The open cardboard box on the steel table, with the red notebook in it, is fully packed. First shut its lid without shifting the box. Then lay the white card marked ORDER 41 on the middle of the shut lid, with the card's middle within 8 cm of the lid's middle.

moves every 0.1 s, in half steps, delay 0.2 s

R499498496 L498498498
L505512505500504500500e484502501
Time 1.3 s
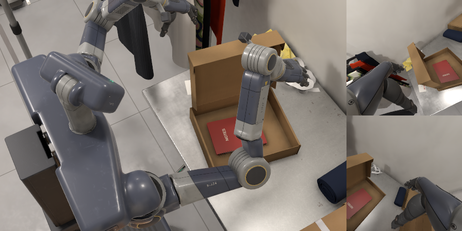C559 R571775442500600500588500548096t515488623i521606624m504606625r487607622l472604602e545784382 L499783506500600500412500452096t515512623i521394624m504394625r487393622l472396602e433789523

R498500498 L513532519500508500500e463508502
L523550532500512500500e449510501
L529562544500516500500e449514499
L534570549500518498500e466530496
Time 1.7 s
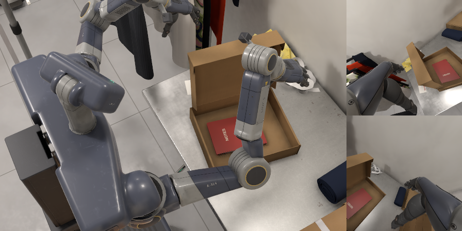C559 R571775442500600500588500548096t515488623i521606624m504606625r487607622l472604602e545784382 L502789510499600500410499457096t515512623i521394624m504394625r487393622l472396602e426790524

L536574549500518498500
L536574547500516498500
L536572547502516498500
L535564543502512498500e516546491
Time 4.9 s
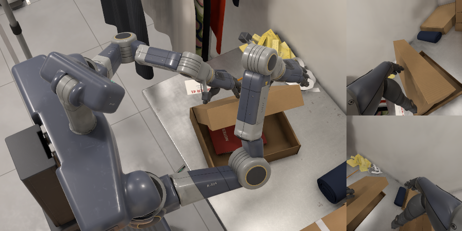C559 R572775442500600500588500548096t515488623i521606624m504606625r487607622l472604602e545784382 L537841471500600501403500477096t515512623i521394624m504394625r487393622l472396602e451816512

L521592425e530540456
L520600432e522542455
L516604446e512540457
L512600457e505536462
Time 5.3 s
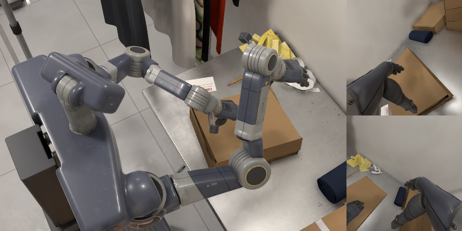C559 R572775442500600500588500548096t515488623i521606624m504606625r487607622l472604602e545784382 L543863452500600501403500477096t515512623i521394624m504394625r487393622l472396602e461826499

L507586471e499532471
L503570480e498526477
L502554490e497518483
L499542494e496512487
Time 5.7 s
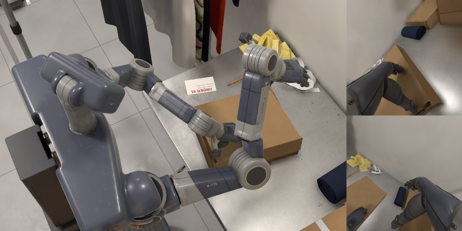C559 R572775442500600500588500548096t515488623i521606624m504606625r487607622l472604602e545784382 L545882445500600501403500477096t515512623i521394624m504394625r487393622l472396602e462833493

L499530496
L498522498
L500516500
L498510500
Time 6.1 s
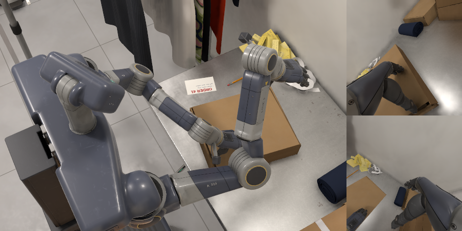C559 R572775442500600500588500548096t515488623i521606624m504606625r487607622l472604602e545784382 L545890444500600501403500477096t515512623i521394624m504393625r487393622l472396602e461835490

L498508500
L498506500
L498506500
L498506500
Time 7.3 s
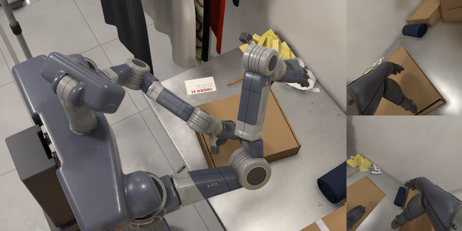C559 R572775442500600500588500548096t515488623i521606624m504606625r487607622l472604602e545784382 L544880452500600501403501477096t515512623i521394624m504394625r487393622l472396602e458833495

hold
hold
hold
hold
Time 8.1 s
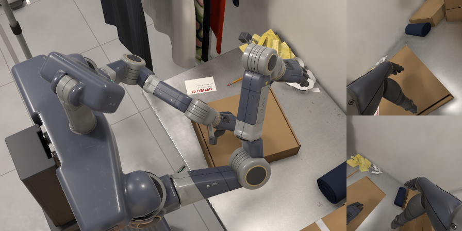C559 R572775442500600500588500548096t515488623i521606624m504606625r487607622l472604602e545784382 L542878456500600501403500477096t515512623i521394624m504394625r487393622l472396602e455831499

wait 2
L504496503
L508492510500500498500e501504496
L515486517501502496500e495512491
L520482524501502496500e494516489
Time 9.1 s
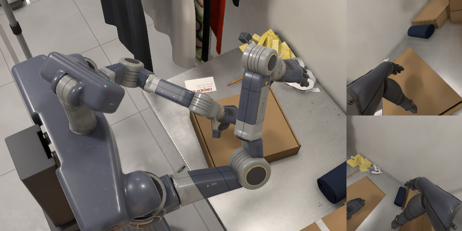C559 R572775442500600500588500548096t515488623i521606624m504606625r487607622l472604602e545784382 L548873463503600502402503478096t515512623i521394624m504394625r487393622l472396602e453835496

L515482578505500495500e488526476
L507490590505500497500e487528471
L497498597506498499500e487528469
L486508603506498499500e487528467
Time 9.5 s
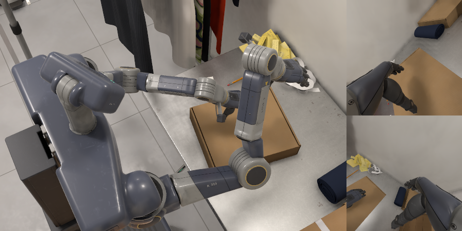C559 R572775442500600500588500548096t515488623i521606624m504606625r487607622l472604602e545784382 L553869479507600504402507479096t515512623i521394624m504394625r487393622l472396602e450841491

L473520607506498501500e485528467
L461532607506498503500e487526467
L448542603505498505500e487524467
L437550595505498507500e487522467
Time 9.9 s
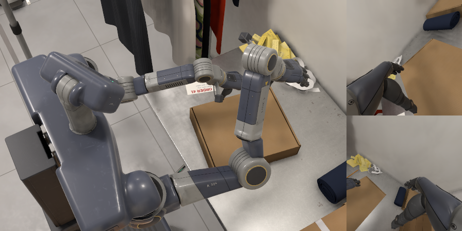C559 R572775442500600500588500548096t515488623i521606624m504606625r487607622l472604602e545784382 L550872502506600508403508478096t515512623i521394624m504394625r487393622l472396602e446847484

L430558585505498509500e489518468
L424562574503498509500e491516470
L422564562503500509500e491514472
L422562551503500509500e492512474
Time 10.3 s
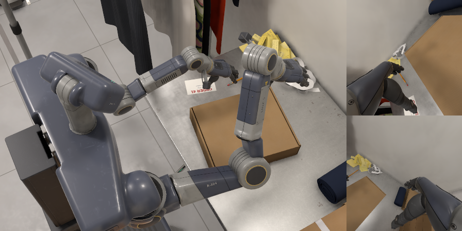C559 R572775442500600500588500548096t515488623i521606624m504606625r487607622l472604602e545784382 L536884523500600510403503477096t515512623i521394624m504394625r487393622l472396602e443852477

L426558540501500508500e494510479
L432552529501500508500e495508483
L442546520501500508500e495506485
L455534514501500506500e498504489
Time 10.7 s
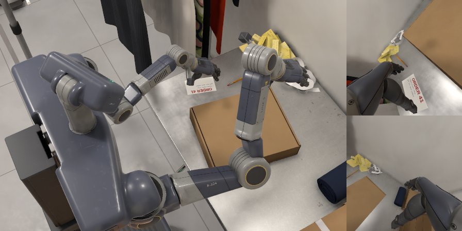C559 R572775442500600500588500548096t515488623i521606624m504606625r487607622l472604602e545784382 L520898534494599510403497477096t515512623i521394624m504394625r487393622l472396602e441854471

L466526506e499502492
L479514502500500502500
hold
hold
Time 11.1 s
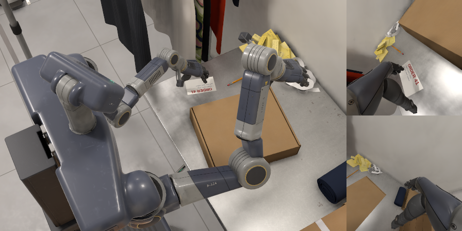C559 R572775442500600500588500548096t515488623i521606624m504606625r487607622l472604602e545784382 L510905537491599510403493477096t515512623i521394624m504394625r487393622l472396602e440855469

hold
hold
hold
L500496498
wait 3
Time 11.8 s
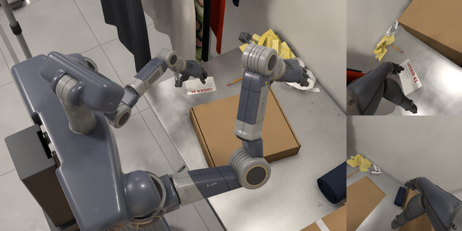C559 R572775442500600500588500548096t515488623i521606624m504606625r487607622l472604602e545784382 L510905537490599510403493477096t515512623i521394624m504394625r487393622l472396602e440855469

L498508500
L498526502
L497534504
L498526502
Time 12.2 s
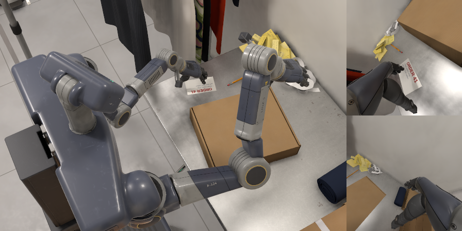C559 R572775442500600500588500548096t515488623i521606624m504606625r487607622l472604602e545784382 L510908537490599510403493477096t515512623i521394624m504394625r487393622l472396602e440855469

L498516500
L498510500
L491510494
L480506486500500502500
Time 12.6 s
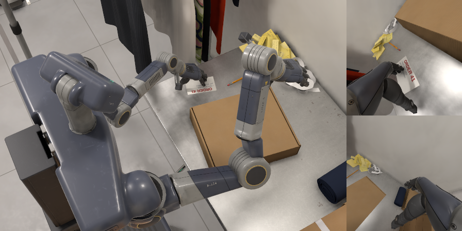C559 R571775442500600500588500548096t515488623i521606624m504606625r487607622l472604602e545784382 L510911538491599510403494477096t515512623i521394624m504394625r487393622l472396602e440855470

L467506480
L458506474m501503501
L450506471m501504501
L445506468
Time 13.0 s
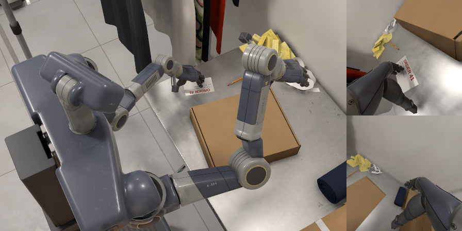C559 R572775442500600500588500548096t515488623i521606624m504606625r487607622l472604602e545784382 L505912535492599511403495477096t515512623i521394624m503391624r487393622l472396602e436857465

L441506465m501505502
L439506465m501505502
L437506463m501506502
L436508462
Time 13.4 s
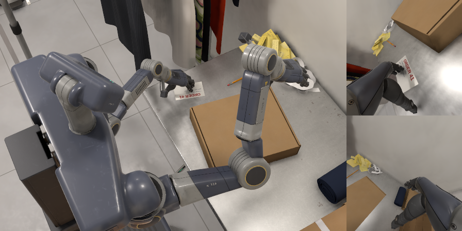C559 R571775442500600500588500548096t515488623i521606624m504606625r487607622l472604602e545784382 L493912529492599512403495477096t515512623i521394624m504391625r487393622l472396602e429859456

L434508462m501507501
L434508462
L436510462498500498500m501506501
L436518462501502484500
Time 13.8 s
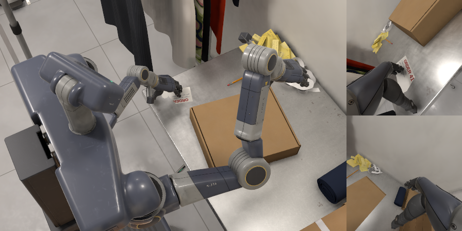C559 R572775442500600500588500548096t515488623i521606624m504606625r487607622l472604602e545784382 L480912522492599512403495477096t515512623i521394624m504394625r487393622l472396602e423859445

L437524465505502472500
L441526467507500469500m501504501
L448524473507500469500
L457526476508500467500
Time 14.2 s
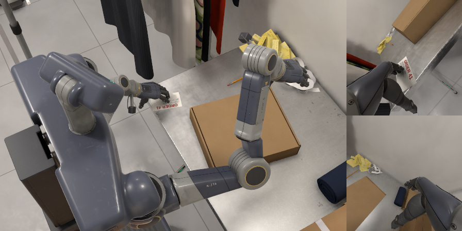C559 R572775442500600500588500548096t515488623i521606624m504606625r487607622l472604602e545784382 L470914516509598515403512477096t515512623i521394624m504394625r487393622l472396602e419858435

L471518483505500472500m500503501
L483504491502500488500
L496490497501500496500
L502478500501500494500m500501500
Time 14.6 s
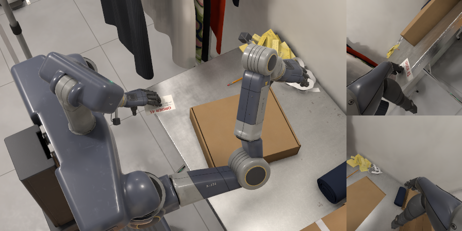C559 R572775442500600500588500548096t515488623i521606624m504606625r487607622l472604602e545784382 L463918512530593520409535478096t515512623i521394624m505395626r487393622l472396602e418856428

L502476500502500490500m500497499
hold
hold
hold
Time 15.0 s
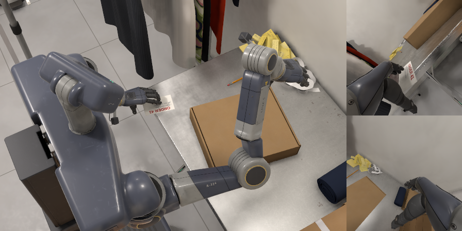C559 R572775442500600500588500548096t515488623i521606624m504606625r487607622l472604602e545784382 L464914513535591521410539479096t515512623i521394624m505395626r487393622l472396602e418856427

L499502496502502486500t500493501i500507501m499507500r500508500l500505503
L497504493503504472500t500488501i500512501m499512500r500512500l500509505
L497504495504504464500t500487501i500513501m500512500r500512500l501509504
L497504495505504462500t500487500i500512500m500512500r500512500l501510504
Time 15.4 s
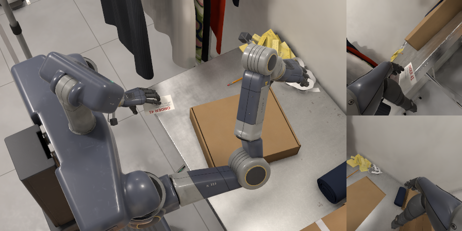C559 R572775442500600500588500548096t515488623i521606624m504606625r487607622l472604602e545784382 L464914512541589521413545480094t515508624i521399625m504399625r488398622l472399604e419856427

L497504495505504460500t500487500i500512500m500512500r500512500l500508503
L497506495505504460500t500488500i500511500m500512500r500512500l500513502
L499506496505504462500t500488500i500511500m500512500r500512500l500513500
L499506496504506464500t500497500i500501500m500501500r500506500l500506499
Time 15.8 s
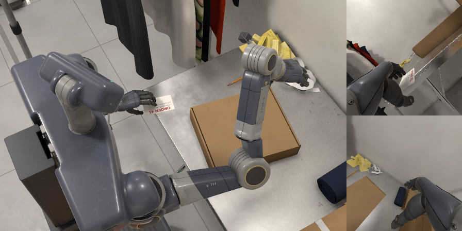C559 R572775442500600500588500548096t515488623i521606624m504606625r487607622l472604602e545784382 L464915511568570522432572485057t515489624i521418626m504417625r488416622l472414610e424859437

L497508495504506464500t501484498i500508499m500504499r500505500l500504500
L499506496504504466500t500498500i500505500m500505500r500504500l500503500
L501500496501502480500t500498500m500505500
Lt500496500i500503500m500501500
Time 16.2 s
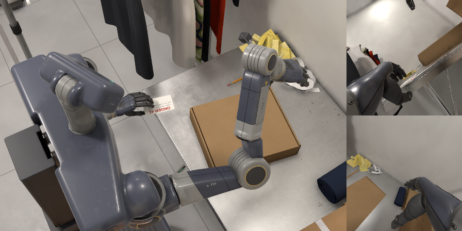C559 R572775442500600500588500548096t515488623i521606624m504606625r487607622l472604602e545784382 L465915511585547522454588489036t516477624i521426625m504424625r488425622l473423609e428859454

L499500496500502500500t500501500i501500500m500501500
Li500499500
hold
hold
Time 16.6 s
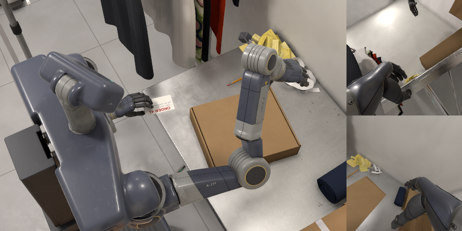C559 R571775442500600500588500548096t515488623i521606624m504606625r487607622l472604602e545784382 L465915510587545522456589490036t515478624i521427625m504427625r488427622l473425609e428859457

hold
L500502498
L498502498
L498500500
hold
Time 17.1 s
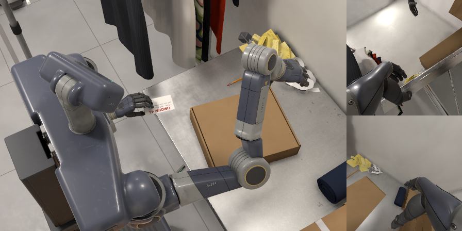C559 R572775442500600500588500548096t515488623i521606624m504606625r487607622l472604602e545784382 L465915510587545521456589489038t515480624i521427625m504427625r488427622l473425609e428859457

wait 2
L500498500t500496500i500505500m500505500r500505500l500505500
L502498500500502502500
L504498501t500496500i500505500m500505500r500505500l500505500
L504498499t500496500i500505500m500505500r500505500l500505500
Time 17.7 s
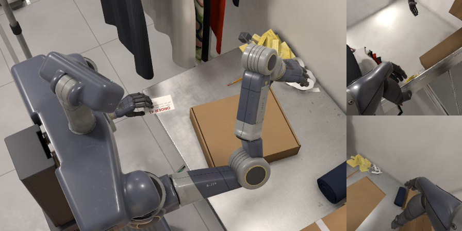C559 R572775442500600500588500548096t515488623i521606624m504606625r487607622l472604602e545784382 L465915511587545521456589489033t515478624i521430626m504430625r488429622l472427609e428859457

L502496498i500505500m500505500r500505500l500505500
L502496500t500497500i500506500m500505500r500505500l500505500
L500496500t500496500i500506500m500505500r500505500l500505500
L498494498i500506500m500505500r500505500l500505500
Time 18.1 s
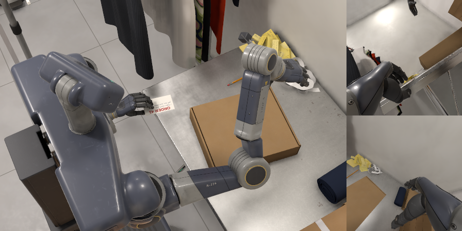C559 R572775442500600500588500548096t515488623i521606624m504606625r487607622l472604602e545784382 L466915511586546521455589490021t515473624i521437626m504437625r488436622l472434609e428859456

L498488498t500496500i500506500m500505500r500505500l500505500
L500476498t500496500i500506500m500505500r500505500l500505500
L500454500t499496500i500506500m500505500r500505500l500505500
L502432500500498500500t499496500i500505500m500505500r500506500l500505500
